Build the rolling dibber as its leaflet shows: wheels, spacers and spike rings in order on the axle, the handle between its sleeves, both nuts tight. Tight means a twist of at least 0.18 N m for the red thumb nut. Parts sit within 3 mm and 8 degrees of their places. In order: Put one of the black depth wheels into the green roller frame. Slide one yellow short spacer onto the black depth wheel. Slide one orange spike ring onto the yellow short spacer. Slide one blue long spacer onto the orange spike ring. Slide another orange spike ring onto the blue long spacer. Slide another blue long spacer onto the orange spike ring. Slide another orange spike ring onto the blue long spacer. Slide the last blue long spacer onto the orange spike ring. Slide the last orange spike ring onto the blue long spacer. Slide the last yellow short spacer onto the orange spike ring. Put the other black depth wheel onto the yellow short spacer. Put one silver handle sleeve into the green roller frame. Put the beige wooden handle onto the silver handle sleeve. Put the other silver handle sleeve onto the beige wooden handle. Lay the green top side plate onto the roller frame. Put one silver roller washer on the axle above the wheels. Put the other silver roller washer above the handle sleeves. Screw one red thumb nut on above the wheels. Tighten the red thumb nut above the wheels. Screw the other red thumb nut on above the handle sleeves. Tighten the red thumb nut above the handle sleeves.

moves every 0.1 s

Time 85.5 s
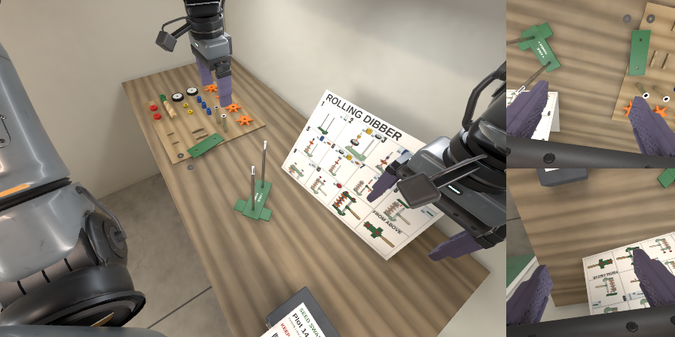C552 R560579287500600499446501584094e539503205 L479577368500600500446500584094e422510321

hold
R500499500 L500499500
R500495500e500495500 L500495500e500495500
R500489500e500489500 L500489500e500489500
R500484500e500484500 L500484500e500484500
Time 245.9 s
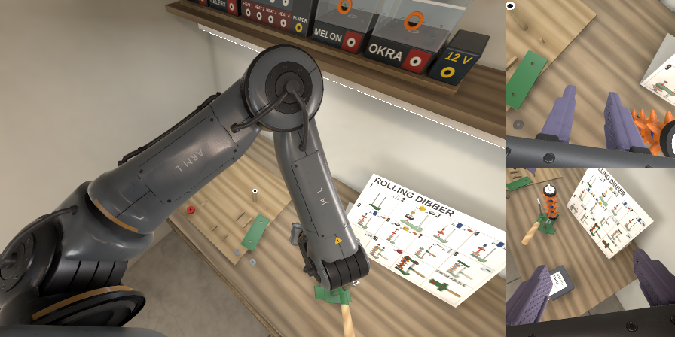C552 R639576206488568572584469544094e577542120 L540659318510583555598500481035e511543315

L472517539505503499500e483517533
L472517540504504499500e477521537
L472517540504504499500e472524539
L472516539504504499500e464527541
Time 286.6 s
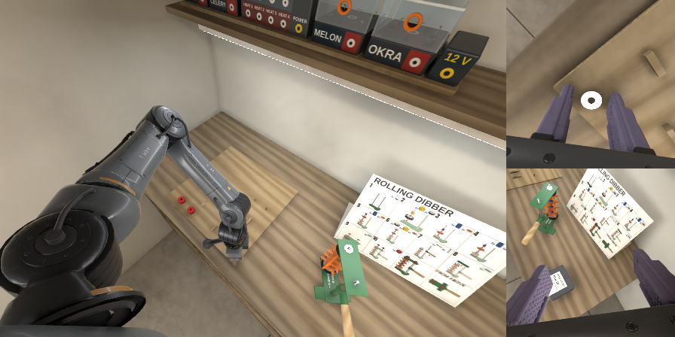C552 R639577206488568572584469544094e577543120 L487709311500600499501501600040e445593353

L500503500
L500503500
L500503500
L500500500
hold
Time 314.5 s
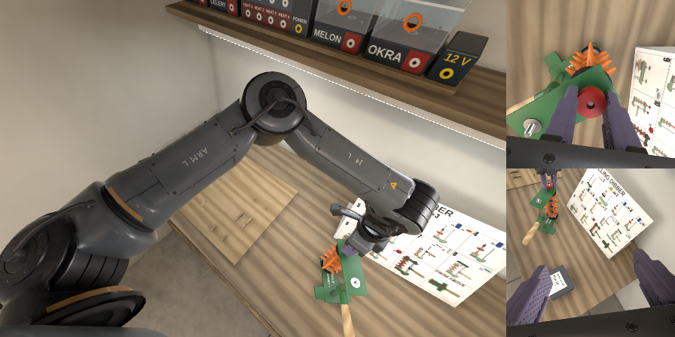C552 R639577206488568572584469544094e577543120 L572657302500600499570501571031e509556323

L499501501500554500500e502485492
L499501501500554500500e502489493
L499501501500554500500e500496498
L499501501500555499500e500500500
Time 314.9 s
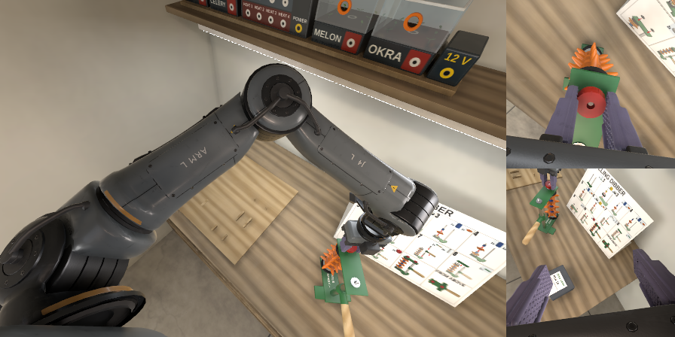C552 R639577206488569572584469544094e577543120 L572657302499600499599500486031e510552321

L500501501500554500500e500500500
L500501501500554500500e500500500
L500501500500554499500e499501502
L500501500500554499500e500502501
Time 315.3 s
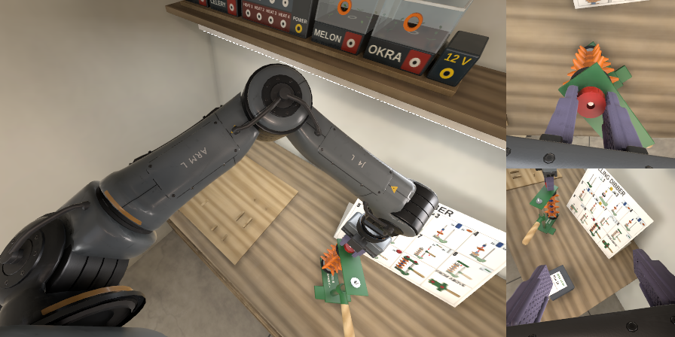C552 R639577206488568572584469544094e577543120 L573657303499600500556500417031e510552321

L500501500500554500500e500500500
L500501500500554500500e500500500
L500501500500554500500e499500501
L500501500500555500500e500500500
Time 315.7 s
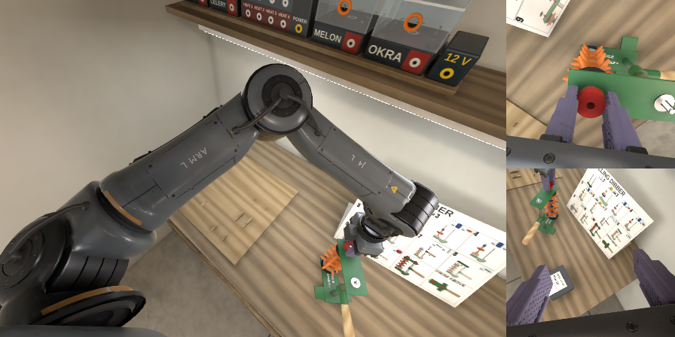C552 R639577206488568572584469544094e577543120 L573657303500600501487501401031e510552321

L500501500500555500500e500500500
L500501499499554500500e500500500
L500501499499554500500e500501500
L500501499500554500500e500501500
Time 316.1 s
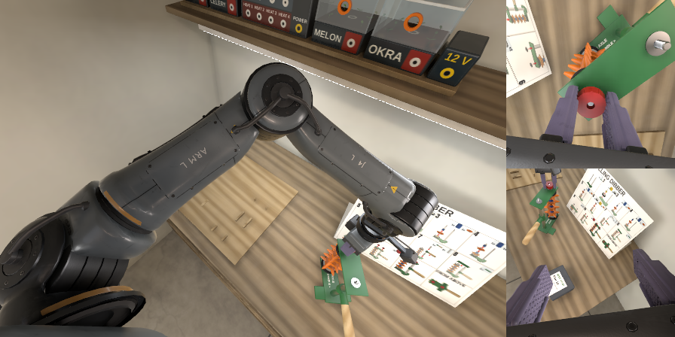C552 R639577206488568572584469544094e577542120 L574657302500600500412500452031e510551321

L500501500500554500500e500501501
L500501500500554500500e500497499
L500501499500551500514
L500501499500532500511
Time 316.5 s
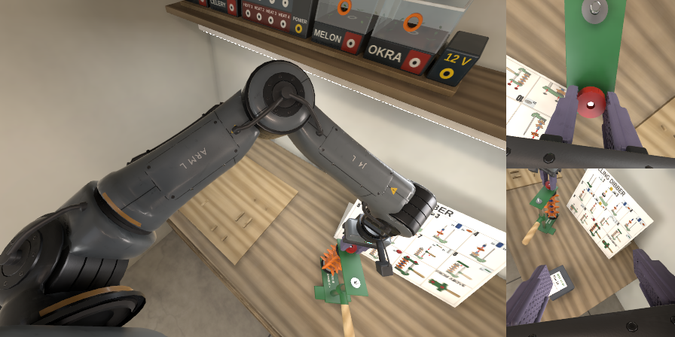C552 R639577206488568572584469544094e577543120 L574657302501600500403500525031e510550320

hold
hold
hold
hold
hold
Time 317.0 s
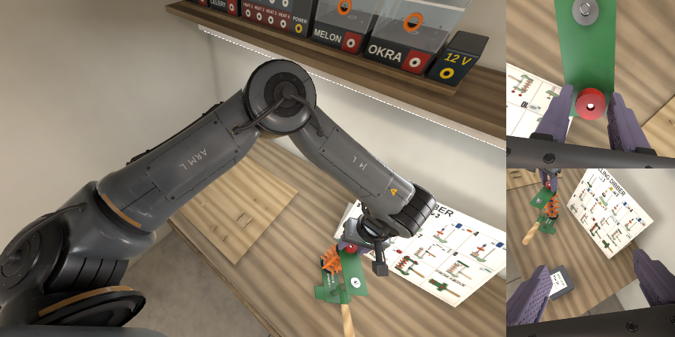C552 R639577206488568572584469544094e577543120 L573658301501600500404501529042e511549319

hold
L500500501500477500500
L500500501500454500500
L500500500500446500500
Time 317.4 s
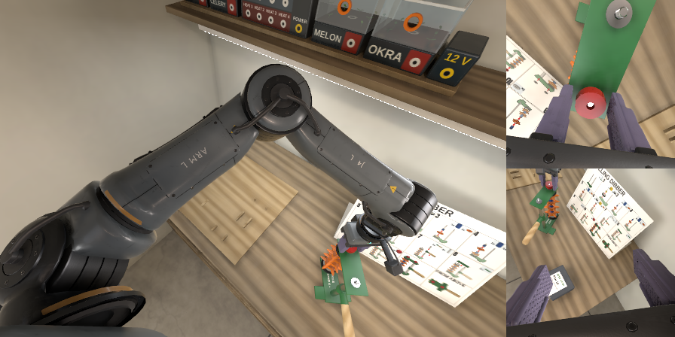C552 R639577206488568572584469544094e577543120 L574658302500600500401500484042e510552321

L501500499500446500500
L500500500500446500500
L500500500500446500500
L500500500500446500500
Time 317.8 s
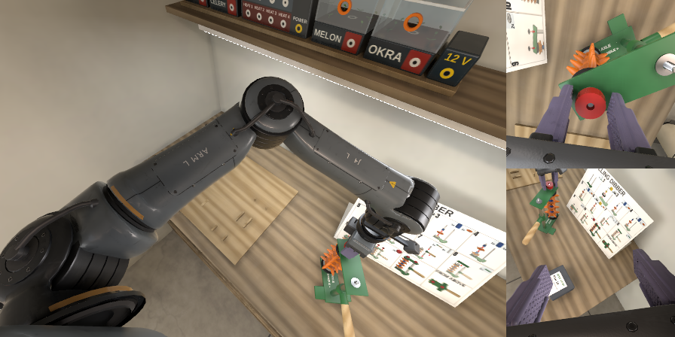C552 R639577206488568572584469544094e577543120 L573658302500600500445500416042e509559325

L500500500500446500500
L500500500500446500500
L500500500500446500500e500505501
L500500500500446500500e500499500
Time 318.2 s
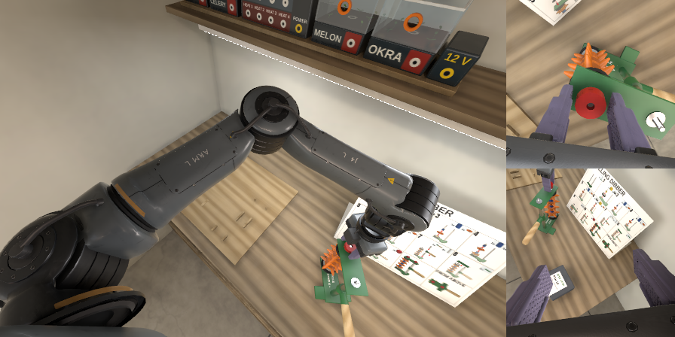C552 R639577206488568572584469544094e577543120 L573658303500600500525500403042e508564326

L500500500500446500500e500496499
L499500500500446500500
L500500500500446500500e500500500
L500501500500445500500e501498499
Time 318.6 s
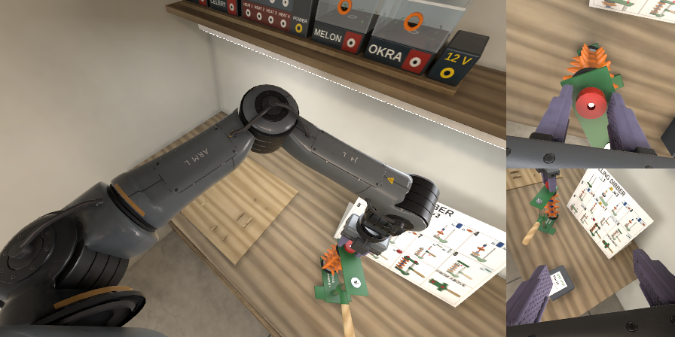C552 R639577206488568572584469544094e577543120 L572657303500600500583500444042e508563327

L501500500500446500500e501500499
L500501500500446500500e500501500
L500500500500445500500e500501500
L500499500500446500500e500499500
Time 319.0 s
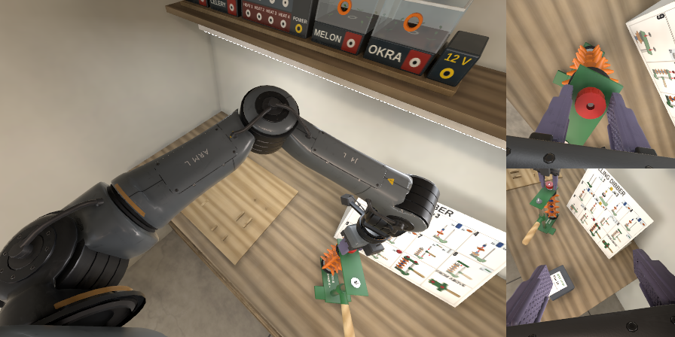C552 R639577206488568572584469544094e577543120 L572658302500600500594500534042e508564326

L499500500500446500500e500501500
L500500500500446500500e500500500
L500500500499446500500e500500500
L500499500499446500500e500499500
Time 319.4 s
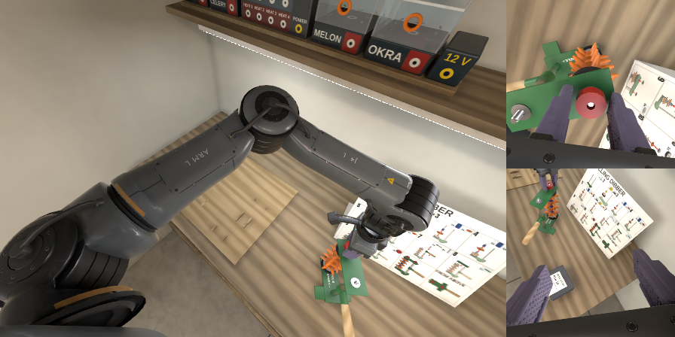C552 R639577206488568572584469544094e577543120 L572658301500600499539500592042e508564326

L499500500500445501500e500501500
L500500500500446500500e500500500
L500500500500450500500
L500500501500469500500
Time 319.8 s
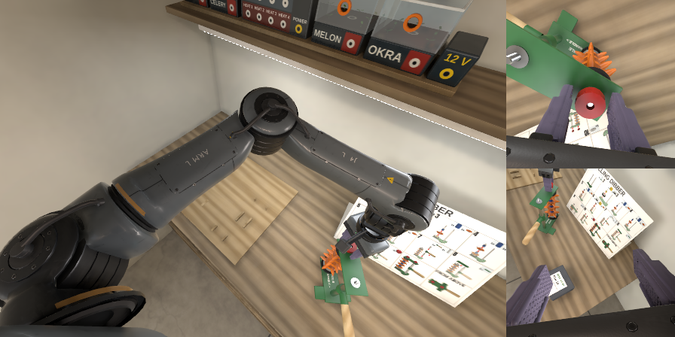C552 R639577206488568572584469544094e577543120 L573658301500600500464500593042e508565327

L500501500500489500500
L500500500
L500500500500500500476
hold
hold
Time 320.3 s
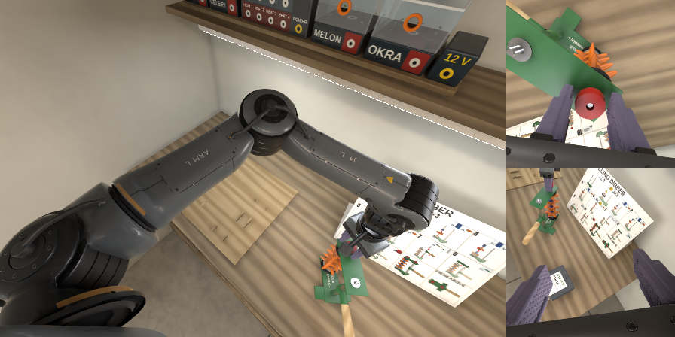C552 R639577206488568572584469544094e577543120 L573658301500600500460500592035e508566327

hold
hold
hold
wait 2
L500500500500523500500e501490497
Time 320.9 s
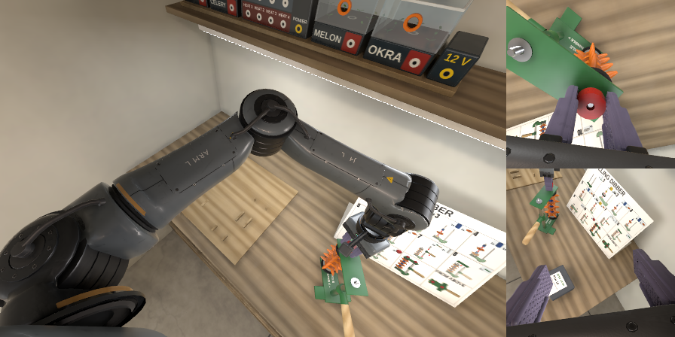C552 R639577206488568572584469544094e577543120 L573658301500600500465501594031e508566327

L500500500500546500500
L500499500500554500500
L500499500500555500500
L500499500500555500500e502484493
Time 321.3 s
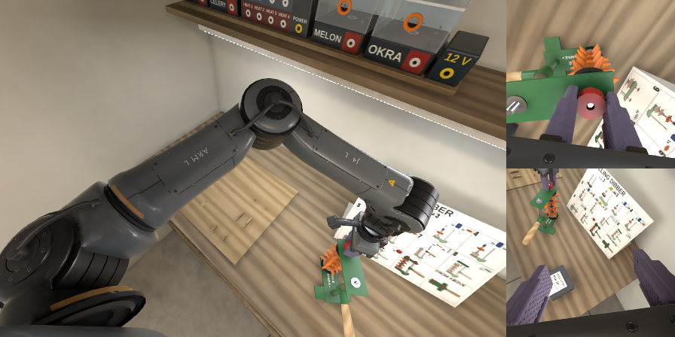C552 R639577206488568572584469544094e577543120 L572658302500600499545501589031e509560325

L500499500500554500500
L500499500500554500500
L500499500500554500500e502485492
L500499500500554500500e502488493
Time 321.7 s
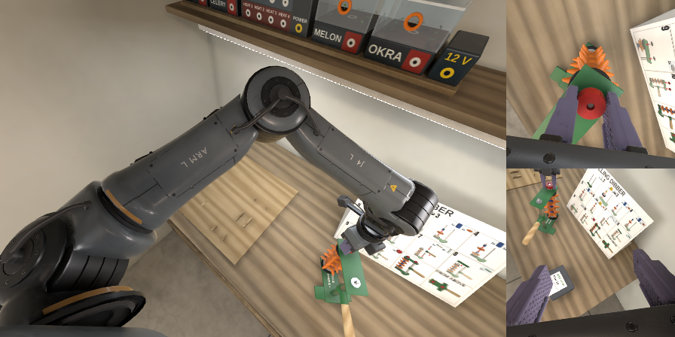C552 R639576206488568572584469544094e577543120 L572658302500600500596500527031e510553322

L500500500500554500500e501495497
L500500499500554500500e500500500
L500500499500554500500e499500501
L499500499500554500500e499499501
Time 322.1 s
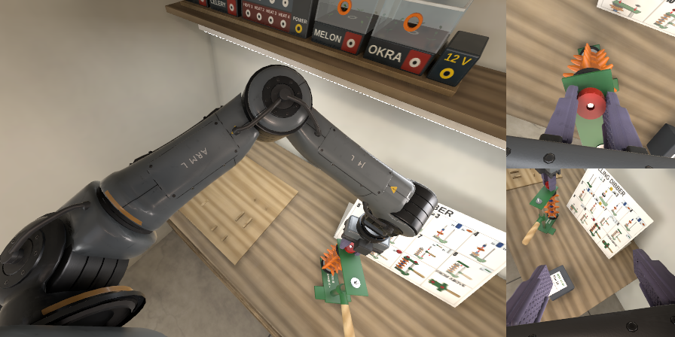C552 R639577206488568572584469544094e577543120 L573658303500600500585500448031e510552321

L499500500500554500500e499499501
L500500500500555500500e499500501
L500500500500555500500e500500500
L500499500500554500500e500500500
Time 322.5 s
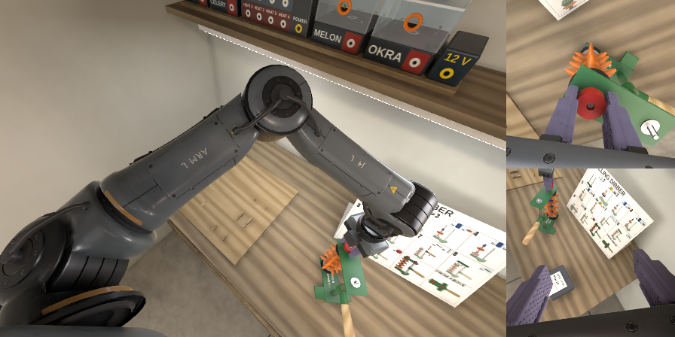C552 R639577206488568572584469544094e577543120 L573658303500600500518500402031e510552321

L500499500500554500500e500500500
L500499500500554500500e500500500
L500499500500554500500e500499500
L500499500500554500500e500499500
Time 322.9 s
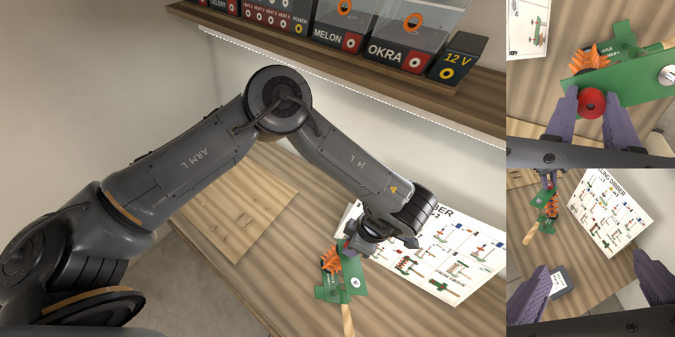C552 R639577206488568572584469544094e577543120 L573658302500600501440500420031e510552321

L499499500500554500500e500500500
L499499500500555500500e499498500
L499499500500555500500e500500500
L500500500500554500500
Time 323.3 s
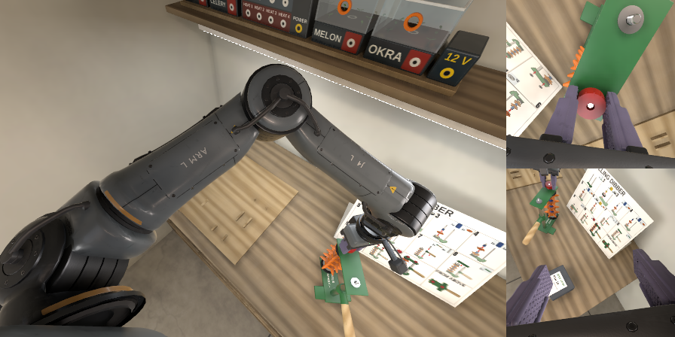C552 R639577206488568572584469544094e577543120 L573658302500600500400500491031e510552321

L500500500500550500515
L500500500500531500511
L500500500500511500500
hold
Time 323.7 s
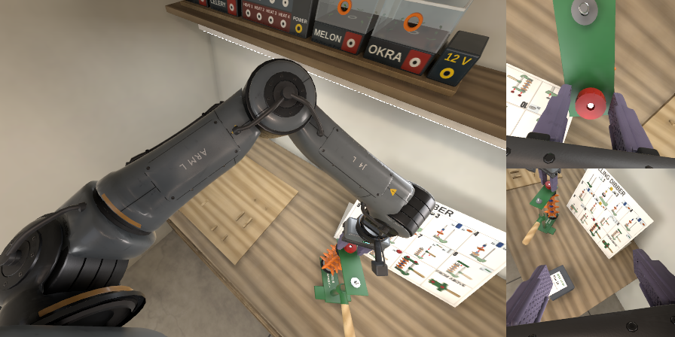C552 R639577206488568572584469544094e577543120 L573658301500600500404500529043e511549319

hold
hold
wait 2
L500500501500477500500
L500500501500454500500
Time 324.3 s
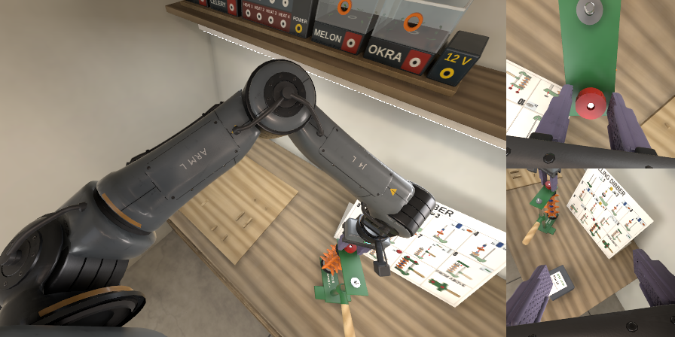C552 R639577206488568572584469544094e577543120 L573658302500600500401500515042e510550320

L500500500500446500500
L500500499500446500500
L500500500500446500500
L501500500500446500500
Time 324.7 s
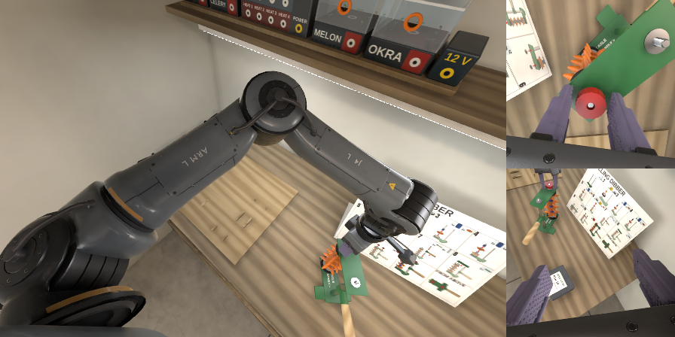C552 R639577206488568572584469544094e577543120 L573658302500600500422500437042e509557324

L501500500500446500500
L500500500500446500500
L500500499500446500500
L500500499500446500500e500505501
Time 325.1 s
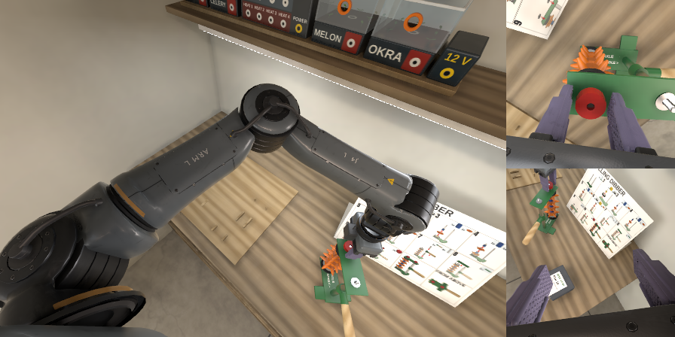C552 R639577206488568572584469544094e577543120 L573658302500600500494500400042e508564326

L500500500500446500500e500499500
L500500500500446500500e500499500
L499501500500446500500e500501500
L500500500500446500500e500501500
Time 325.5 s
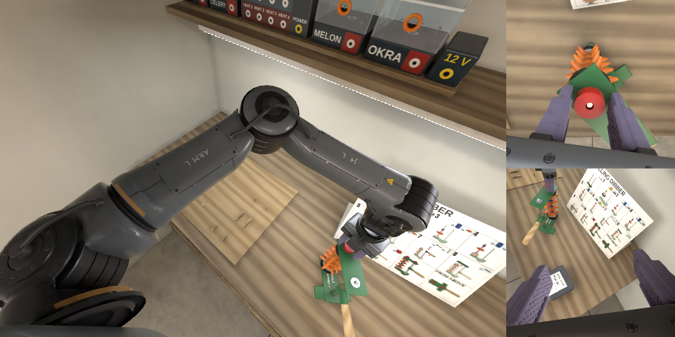C552 R639577206488568572584469544094e577543120 L572658302500600500569500428042e508564326

L500499500500445500500e501497498
L501500500500445500500
L500500500500446500500e501500499
L499500500500446501500e501499499
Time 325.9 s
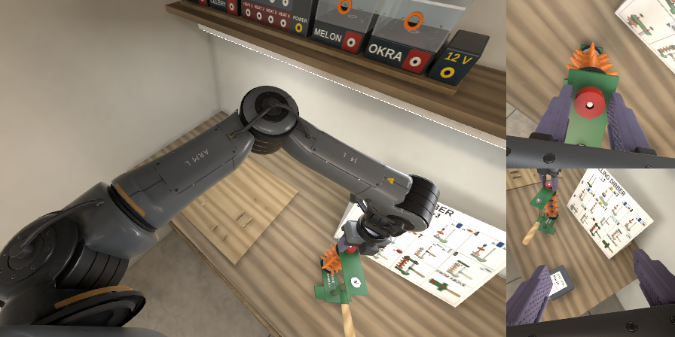C552 R639576206488569572584469544094e577542120 L572658302500600500600500503042e508563326

L500499500500446500500e501499499
L500501500500446500500e500501500
L500500501500446500500e500500500
L500500500500446500500e500500500
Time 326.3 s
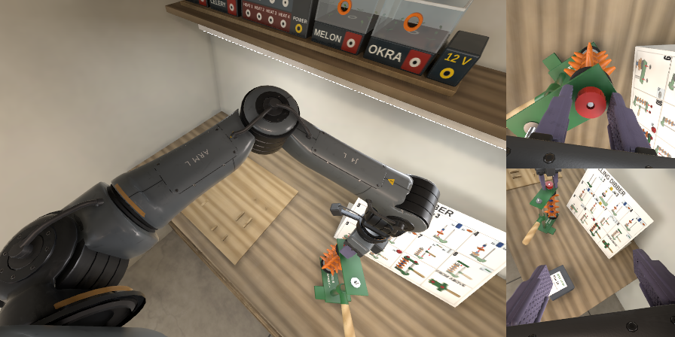C552 R639577206488568572584469544094e577543120 L572658302500600500565500576042e509564326

L500500500500446500500e500500500
L500501500500445500500e500501500
L500500500500446500500e500500500
L500499500500450500500
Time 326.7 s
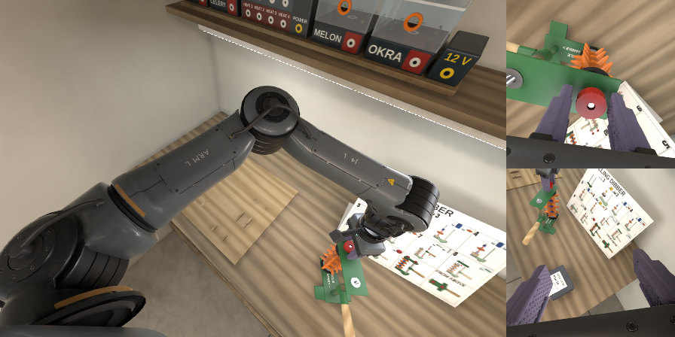C552 R639577206488568572584469544094e577543120 L573658301500600500487500599042e509564326

L500500500500469500500
L500501500500489500500
hold
L500500500500500500476
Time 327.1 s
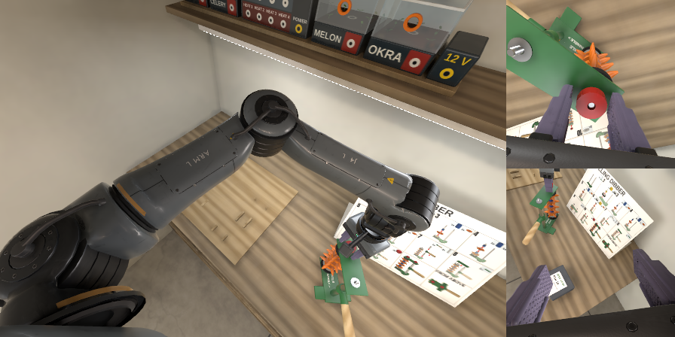C552 R639577206488568572584469544094e577543120 L573658301500600500460500592042e508566327

hold
hold
hold
hold
hold
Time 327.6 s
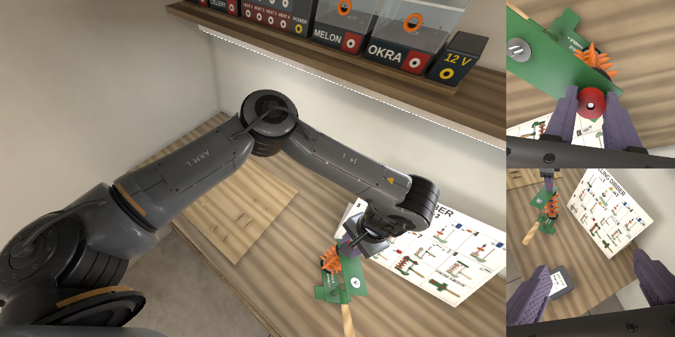C552 R639577206488568572584469544094e577543120 L573658301500600500460500592031e508566327

hold
hold
L500500499499524500500e501490497
L500500499499547500500
L500500499500554500500
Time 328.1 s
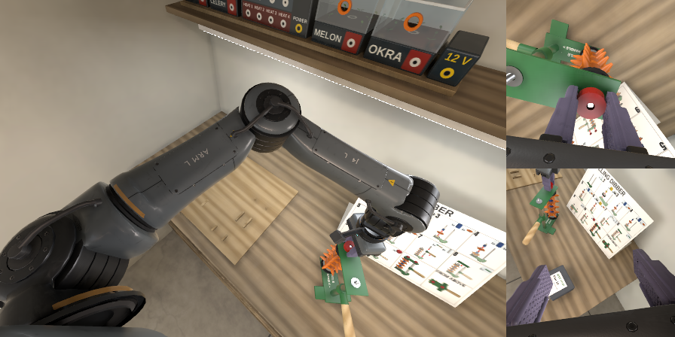C552 R639577206488568572584469544094e577543120 L572658301500600500505500600031e509562326

L500500499500554500500
L500500499500554500500e501485495
L500500499500554500500
L500500500500554500500
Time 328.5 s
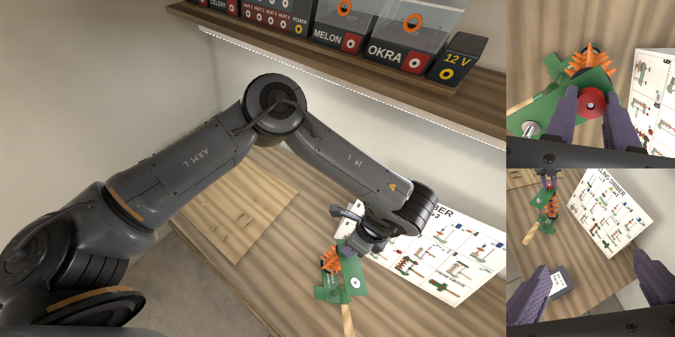C552 R639577206488568572584469544094e577543120 L572658302500600500577500564031e510557323

L500500500500554500500e502486492
L500500500500554500500
L500500500500554500500e501496497
L500500500500554500500e500502501
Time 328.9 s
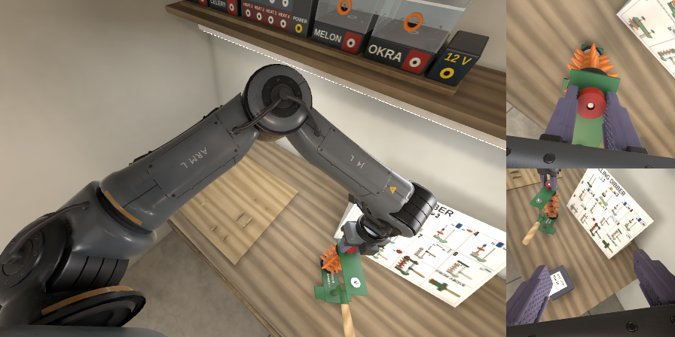C552 R639577206488568572584469544094e577543120 L572658302500600500599500486031e510552321

L500500500500554500500e500504502
L500500500500554500500
L500500499500554500500e501498498
L501500499500555500500e501501499
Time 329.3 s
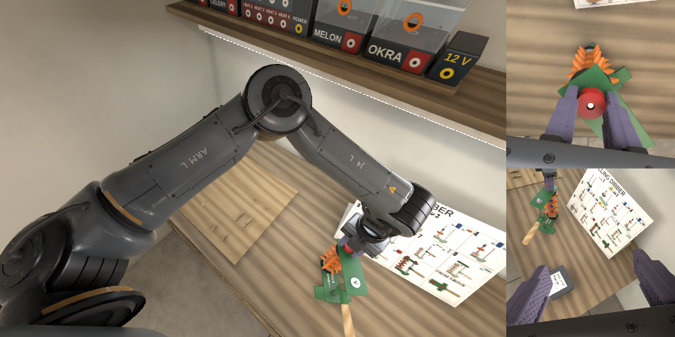C552 R639577206488568572584469544094e577543120 L573658303500600500557500418031e510552321

L501500500500555500500e501501499
L501500500500554500500e500500500
L501500500500554500500e500502501
L501500500500554500500e501500499
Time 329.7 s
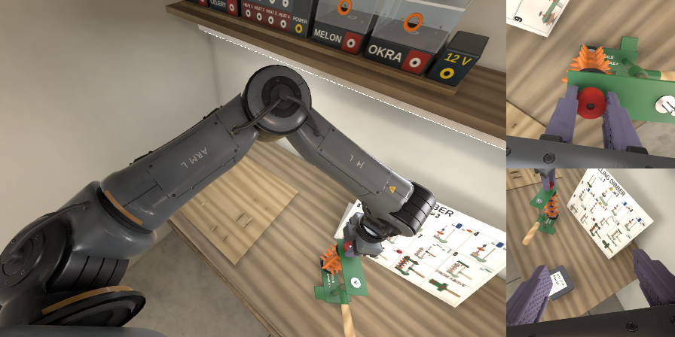C552 R639577206488568572584469544094e577543120 L573658303500600500477500403031e510553321

L501500500500555500500e500498499
L501500500500555500500e500502501
L501500500500554500500e500501500
L500500500500554500500e500499499
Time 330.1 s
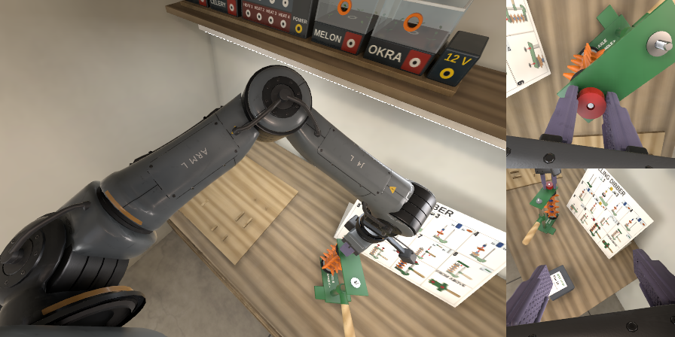C552 R639577206488568572584469544094e577543120 L573658302500600500413500451031e510552321

L500500500500554500500e499500501
L500500500500554500500
L500500500500551500514
L500500500500531500511
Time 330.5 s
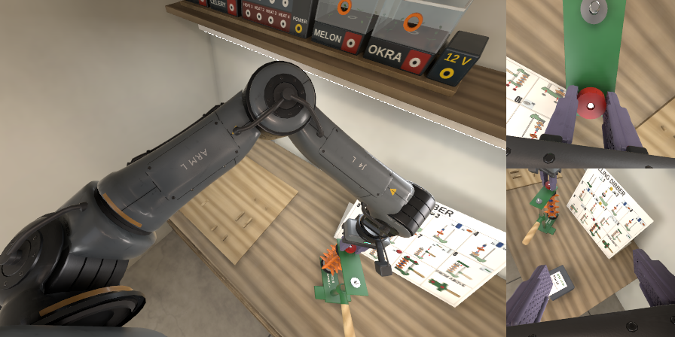C552 R639577206488568572584469544094e577543120 L573658302500600500403500525031e511550319

L500500500500510500500
hold
L500500500500500500500
hold
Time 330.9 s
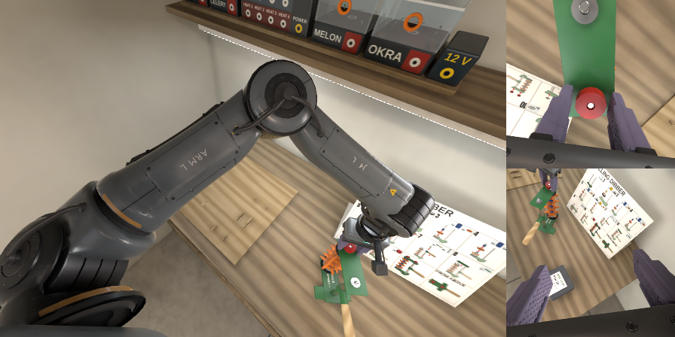C552 R639577206488568572584469544094e577543120 L573658302500600500404500529042e511549319

hold
hold
L500500500500477500500
L500500500500454500500
L500500500500446500500
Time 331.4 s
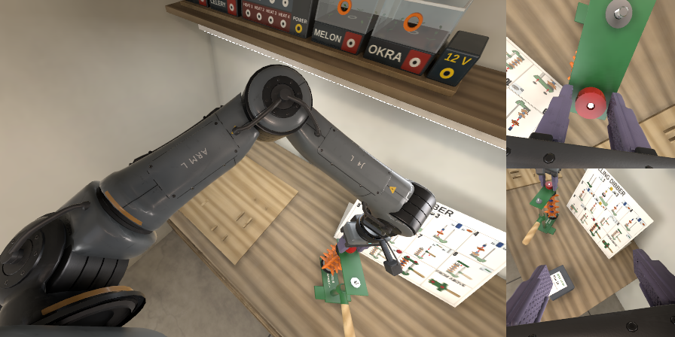C552 R639577206488568572584469544094e577543120 L573658302500600500401500484042e510552321

L501500500500446500500
L501500501500446500500
L500500500500446500500
L499500500500446500500
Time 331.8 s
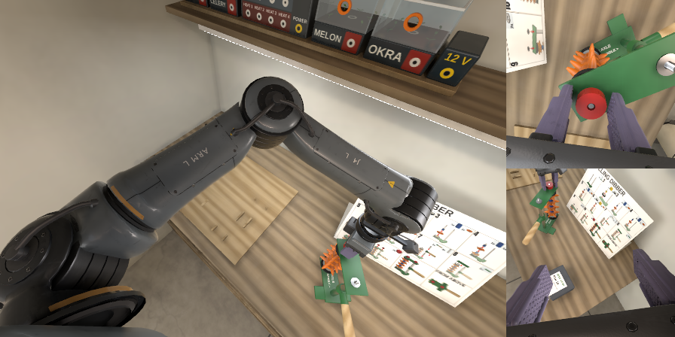C552 R639577206488568572584469544094e577543120 L573658302500600500445500416042e509559325

L500500500500446500500
L500500500500446500500
L500500500500446500500e501505500
L500500500500446501500e502500498
